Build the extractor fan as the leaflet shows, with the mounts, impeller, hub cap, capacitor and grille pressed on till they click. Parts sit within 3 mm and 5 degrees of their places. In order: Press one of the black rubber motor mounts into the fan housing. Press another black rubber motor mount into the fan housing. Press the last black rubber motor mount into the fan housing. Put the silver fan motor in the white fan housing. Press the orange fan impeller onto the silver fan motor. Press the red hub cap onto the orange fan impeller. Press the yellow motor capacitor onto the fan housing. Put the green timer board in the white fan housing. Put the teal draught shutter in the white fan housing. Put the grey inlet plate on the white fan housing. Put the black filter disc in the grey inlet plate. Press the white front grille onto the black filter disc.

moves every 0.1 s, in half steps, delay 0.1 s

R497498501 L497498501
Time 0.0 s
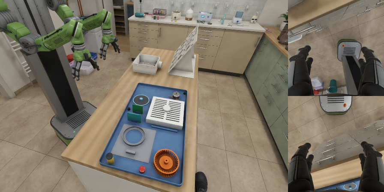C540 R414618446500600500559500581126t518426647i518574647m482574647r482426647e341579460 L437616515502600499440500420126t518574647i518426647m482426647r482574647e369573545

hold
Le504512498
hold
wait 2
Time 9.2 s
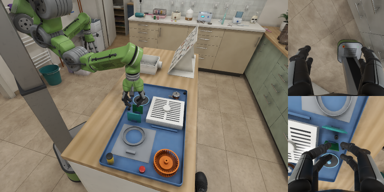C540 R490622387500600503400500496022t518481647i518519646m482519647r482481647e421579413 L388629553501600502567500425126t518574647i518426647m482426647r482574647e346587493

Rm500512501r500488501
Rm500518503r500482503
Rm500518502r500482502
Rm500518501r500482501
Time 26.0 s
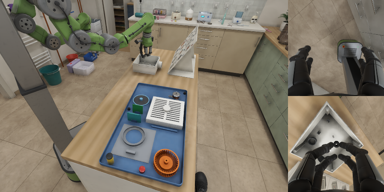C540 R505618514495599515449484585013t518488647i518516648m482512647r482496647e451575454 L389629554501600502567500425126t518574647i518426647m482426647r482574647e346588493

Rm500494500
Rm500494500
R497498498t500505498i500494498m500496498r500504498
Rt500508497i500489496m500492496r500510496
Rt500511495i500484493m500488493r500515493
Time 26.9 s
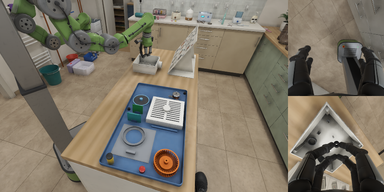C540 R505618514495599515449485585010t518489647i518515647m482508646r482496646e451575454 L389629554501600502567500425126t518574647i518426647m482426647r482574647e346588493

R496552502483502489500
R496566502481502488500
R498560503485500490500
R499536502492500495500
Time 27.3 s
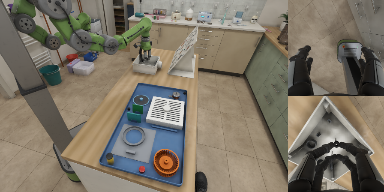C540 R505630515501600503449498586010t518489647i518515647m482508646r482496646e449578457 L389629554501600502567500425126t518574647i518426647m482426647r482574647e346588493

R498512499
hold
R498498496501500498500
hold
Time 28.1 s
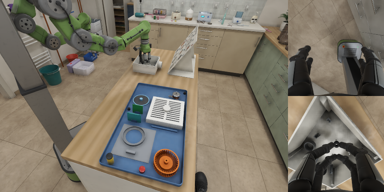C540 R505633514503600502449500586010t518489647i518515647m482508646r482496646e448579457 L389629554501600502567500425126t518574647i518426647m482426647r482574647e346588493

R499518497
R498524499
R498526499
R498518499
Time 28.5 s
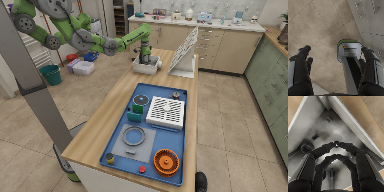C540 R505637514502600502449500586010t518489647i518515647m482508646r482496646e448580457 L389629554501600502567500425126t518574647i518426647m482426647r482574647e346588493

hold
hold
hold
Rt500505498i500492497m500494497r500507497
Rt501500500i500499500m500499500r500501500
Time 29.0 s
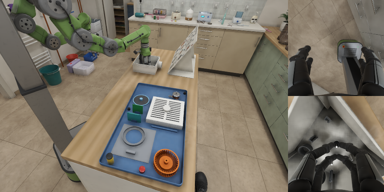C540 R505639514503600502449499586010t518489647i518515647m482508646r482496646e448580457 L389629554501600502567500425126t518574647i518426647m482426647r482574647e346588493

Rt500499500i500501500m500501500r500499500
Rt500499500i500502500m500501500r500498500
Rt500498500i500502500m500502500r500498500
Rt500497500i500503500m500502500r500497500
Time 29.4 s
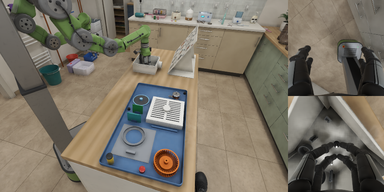C540 R505639514503600502449500586015t519487647i518518647m482510647r482494647e448580457 L389629554501600502567500425126t518574647i518426647m482426647r482574647e346588493

Rt500494500i500505500m500507500r500490500
Rt500497500i500503500m500507500r500489500
Rt500498499i500500499
Ri500497499r500495500
R498494499
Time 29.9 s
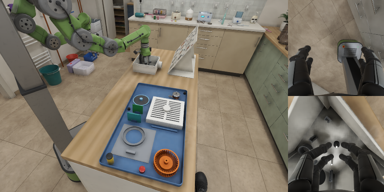C540 R505639514503600502449500586022t519482647i518520647m482517647r482484647e448580457 L389629554501600502567500425126t518574647i518426647m482426647r482574647e346588493

R497484501
R497482501
R497488501i500499500
hold
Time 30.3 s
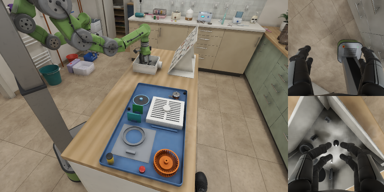C540 R505637515503600502449500586021t519482646i518518647m482518647r482482647e448580457 L389629554501600502567500425126t518574647i518426647m482426647r482574647e346588493

hold
hold
Rt500504500i500495500m500494500r500505500
hold
Rt500504500i500495500r500505500
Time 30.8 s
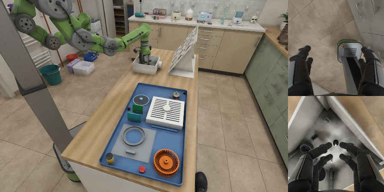C540 R505636515503600502449500586016t519484646i518516647m482515647r482484647e448580457 L389629554501600502567500425126t518574647i518426647m482426647r482574647e346588493

Rt499500500i500499499m500498499r500502499
Rt500504499i500494498m500493498r500506498
Rt500501500i500499500m500499500r500501500
Rt500501500i500498500m500498500r500502500
Rt500504499i500494498m500494498r500507498
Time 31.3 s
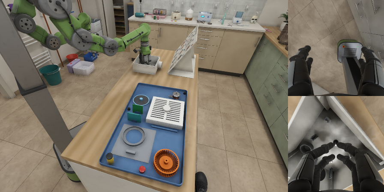C540 R505636515503600502449500586008t518488646i518511646m482509646r482489646e448580457 L389629554501600502567500425126t518574647i518426647m482426647r482574647e346588493

R499504497t500508497i500488495m500489495r500512495
R499512497t500500501i500502501m500504501r500497501
R499514497r500495502
Ri500505503
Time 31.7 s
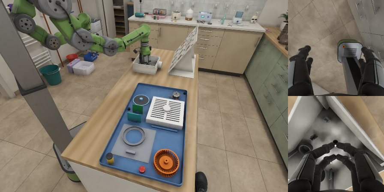C540 R505637515503600502449499586004t518489646i518508645m482509646r482491646e448580457 L388629554501600502567500425126t518574647i518426647m482426647r482574647e346588493

R498504496t500499501
R498494496i500506503
R498492496i500506503
R500490500i500501501
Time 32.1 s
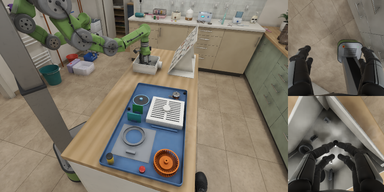C540 R505637515502600502449499586010t518488647i518513647m482512647r482489647e448580457 L389629554501600502567500425126t518574647i518426647m482426647r482574647e346588493

R498494499t500501499i500499499
Ri500498499
hold
R500484496t500495500i500504500m500505500r500495500
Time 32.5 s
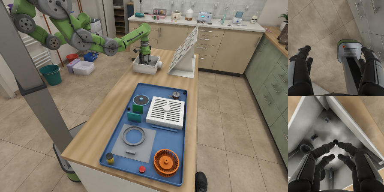C540 R505636515503600502449500586008t518489646i518512647m482512647r482489647e448580457 L388629554501600502567500425126t518574647i518426647m482426647r482574647e346588493

R503456492t500489500i500510500m500511500r500489500
R515434476500504500500t500487500i500512500m500512500r500487500
R534428451500510500500m500509500
R552442426503516499500t500496500e524476470 Le502502501
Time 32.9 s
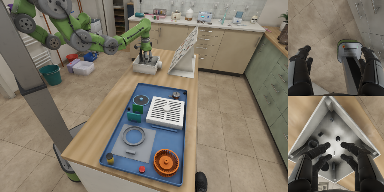C540 R508625510503600502452499588031t518476646i518523647m482523647r482477647e449577455 L389629554501600501567500425126t518574647i518426647m482426647r482574647e346588493

R563462412504522500500
R567478403504524500500
R568486401503524499500
R567488403503522499500
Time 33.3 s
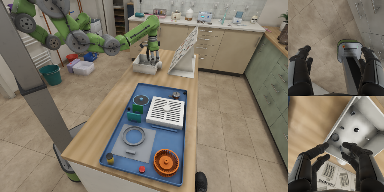C540 R522619491504600505466496594034t518475646i518525647m482525647r482475647e454575447 L389629553501600502567500425126t518574647i518426647m482426647r482574647e346588493

R565494406503522499500
R566496404504522498500
R566496404502524497500
R567498403502524497500
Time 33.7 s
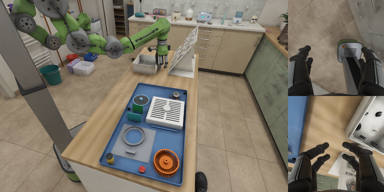C540 R536619471506600507482494598034t518475646i518525647m482525647r482475647e461574438 L389629554501600502567500425126t518574647i518426647m482426647r482574647e346588493

R566500404502524497500
R566504404503522495500
R565510406503522495500
R562518407502524497500
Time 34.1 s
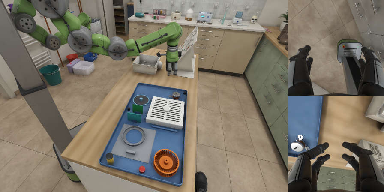C540 R550620451509599509498491600034t518475646i518525647m482525647r482475647e468572430 L389629553501600502567500425126t518574647i518426647m482426647r482574647e346588493

R563524409502524497500
R561534411503522495500
R562540414503522495500
R554540423503522495500
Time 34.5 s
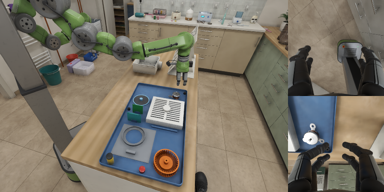C540 R563627433511599509514489598034t518475646i518525647m482525647r482475647e477568422 L389629553501600502567500425126t518574647i518426647m482426647r482574647e346588493

R542532439503518495500
R525522461500512496500
R511508483
R499500497
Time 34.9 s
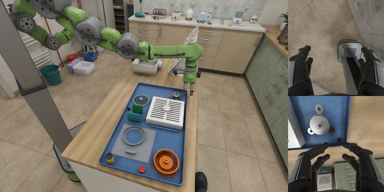C540 R570632423513599509523488597034t518475646i518525647m482525647r482475647e482564418 L389629553501600502567500425126t518574647i518426647m482426647r482574647e346588493

hold
hold
hold
hold
R496498502
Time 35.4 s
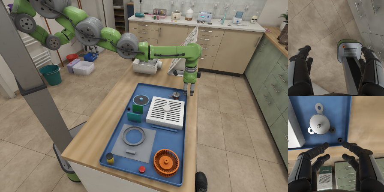C540 R570632423514599509523488597034t518475646i518525647m482525647r482475647e482564418 L389629553501600502567500425126t518574647i518426647m482426647r482574647e346588493

hold
R496496502
hold
hold
R498512499
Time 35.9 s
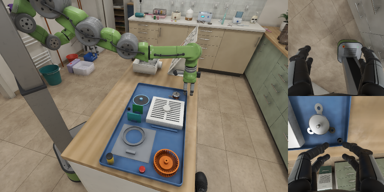C540 R569632424514599509523488597034t518475646i518525647m482525647r482475647e482564418 L389629553501600502567500425126t518574647i518426647m482426647r482574647e346588493

R499526497
R498528499
R498518499
R497508501
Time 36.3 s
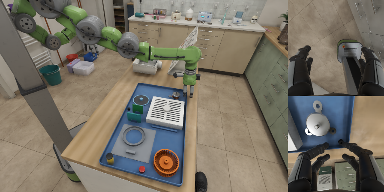C540 R570637423514599509523488597034t518475646i518525647m482525647r482475647e483563418 L389629553501600502567500425126t518574647i518426647m482426647r482574647e346588493

hold
hold
Ri500501500
hold
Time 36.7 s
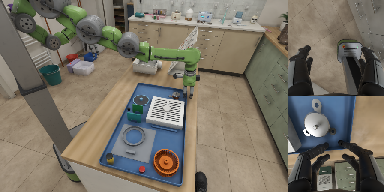C540 R570638423514599509523488597034t518475646i518524647m482525647r482475647e483563418 L389629553501600502567500425126t518574647i518426647m482426647r482574647e346588493

hold
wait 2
R495500497
R493500493
R492500490
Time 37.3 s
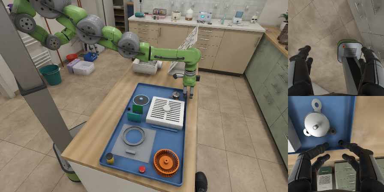C540 R570638423514599509523488597034t518475646i518525646m482525647r482475647e483563418 L389629553501600502567500425126t518574647i518426647m482426647r482574647e346588493

R490500489
hold
Ri500497500
hold
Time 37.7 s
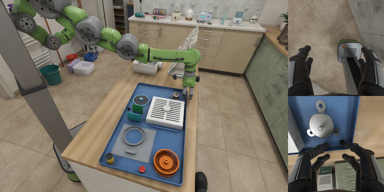C540 R569638421514599509523488597037t518475646i518528647m482525647r482475647e482564417 L389629553501600502567500425126t518574647i518426647m482426647r482574647e346588493

Ri500496500
R497500498
R494500491i500495500
R489500484
R488502478i500494499
R488502478i500494499
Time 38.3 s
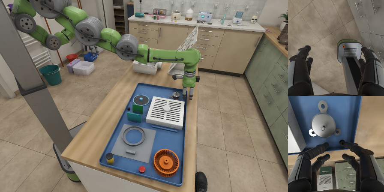C540 R568637420514599509523487597036t518475646i518527647m482525647r482475647e480566416 L389629553501600502567500425126t518574647i518426647m482426647r482574647e346588493

R490500479
R491498485i500494499
R497492498494500501500
R501484513490498501500
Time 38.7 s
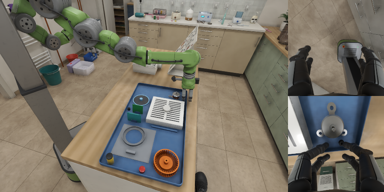C540 R567637416514599509523488597032t518475646i518523646m482525647r482475647e479567415 L389629553501600502567500425126t518574647i518426647m482426647r482574647e346588493

R504482527485498502500i500500499
R504486531481498504500i500503500
R502490523486500503500
Ri500503501
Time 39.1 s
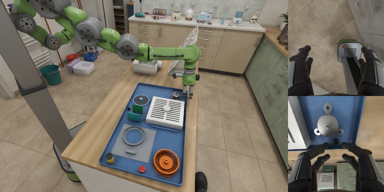C540 R568635420512599500522497598031t518475646i518522646m482525647r482475647e482564420 L389629553501600502567501425126t518574647i518426647m482426647r482574647e346588493

hold
hold
hold
hold
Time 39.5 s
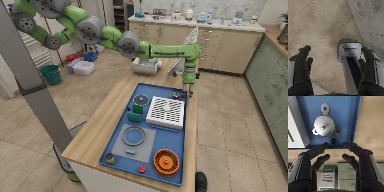C540 R568635421512599497522500598034t518475646i518524647m482525647r482475647e482563421 L389629553501600502567500425126t518574647i518426647m482426647r482574647e346588493

R497502498t500505500i500495500m500495500r500506500
R497508493
R495516492t500505500i500495500m500495500
R495518497i500495499m500495499r500505499
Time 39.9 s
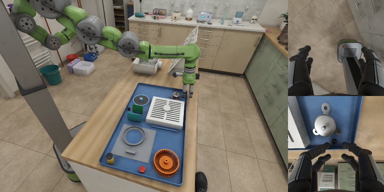C540 R568636421512599497522500598027t518479646i518521647m482522647r482479647e482563420 L389629553501600502567500425126t518574647i518426647m482426647r482574647e346588493

R494514498t500506498i500490497m500490497r500510497
Rt500501500i500501500m500499500r500500499
R497498501t500499501i500503501m500503501r500497501
hold
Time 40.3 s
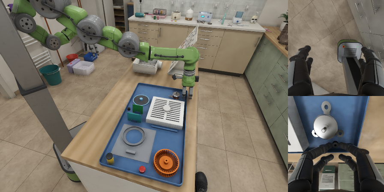C540 R568639420512599498522500598017t518483646i518516646m482515646r482485645e483563420 L389629553501600502567500425126t518574647i518426647m482426647r482574647e346588493

Rt500498501
Rm500501500
Rt500503500i500497500m500497500r500503500
Rt500505500i500496500m500495500r500505500
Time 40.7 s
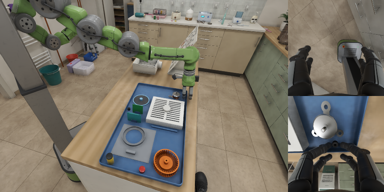C540 R568639420512599498522500598020t518482647i518518646m482519647r482482647e483563420 L389629553501600502567500425126t518574647i518426647m482426647r482574647e346588493

Rt500505500i500495500r500505500
Rt500505500i500495500m500495500r500505500
Rt500501500i500500501m500495500r500505500
Ri500501500m500495500r500505500
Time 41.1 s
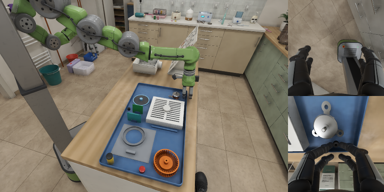C540 R568639420512599498522500598013t518486647i518515647m482513647r482488647e483563420 L389629553501600502567500425126t518574647i518426647m482426647r482574647e346588493

Rm500495500r500506500
Rm500495500r500506500
Rm500495500r500505500
Rt500503499i500496499m500497499r500503499
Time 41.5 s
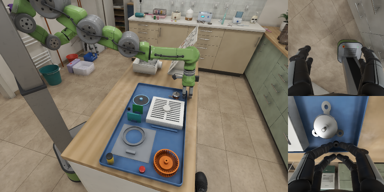C540 R568639420512599498522500598014t518486647i518516647m482508647r482493647e483563420 L389629553501600502567500425126t518574647i518426647m482426647r482574647e346588493

Rt500507498i500490497m500493496r500507496
Rt500510496i500486494m500488493r500512493
Ri500486495
Rt500510496i500486495m500488495r500512494
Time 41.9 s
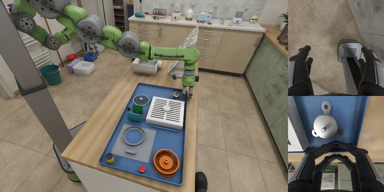C540 R568639420512599498522500598011t518487646i518514646m482506646r482495646e483563420 L389629553501600502567500425126t518574647i518426647m482426647r482574647e346588493

hold
hold
R488474507500496500500
R479450518500490500500
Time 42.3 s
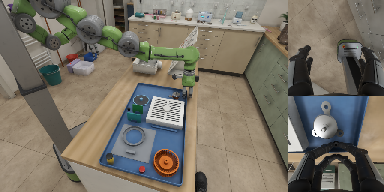C540 R568637420511599498521500598010t518488646i518514646m482506646r482495646e482564420 L389629553501600502567501425126t518574647i518426647m482426647r482574647e346588493

R461444535500478500500
R444452550500466500500
R436458556500460500500
R435460558500460500500
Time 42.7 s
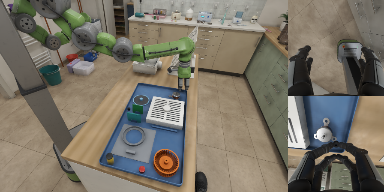C540 R559627430513599500501500600010t518488646i518514647m482506646r482495646e472572423 L389629553501600502567501425126t518574647i518426647m482426647r482574647e346588493

R435464561499460502500
R437468564499460502500
R443472568501460503500
R445478572501460503500
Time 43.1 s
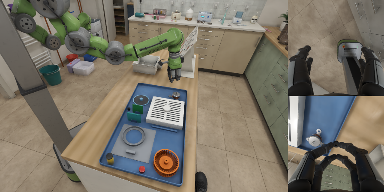C540 R548622442513599503476500597010t518488646i518514647m482506646r482495646e464576427 L389629553501600502567501425126t518574647i518426647m482426647r482574647e346588493

R447484575499460502500
R449490576499460502500
R452492579501460503500
R454494580502462501500
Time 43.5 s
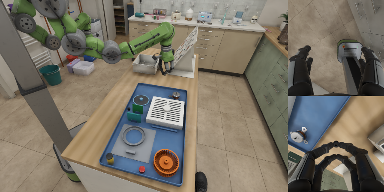C540 R536619460510599506447500585010t518488646i518514647m482506646r482495646e457578433 L389629553501600502567500425126t518574647i518426647m482426647r482574647e346588493

R457496582502462501500
R456500581500460500500
R457498582500460500500
R460500581502462501500
